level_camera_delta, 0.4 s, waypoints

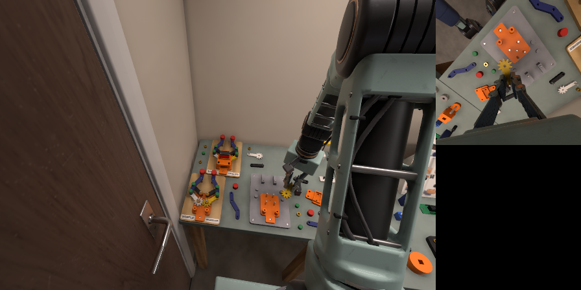R 261 643 412, 0 100 0, -82 0 57, 13. Base. Camera 1537, 0 73 69, 100 0 0

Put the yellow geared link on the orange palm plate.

R482503483500533500495 B500500500
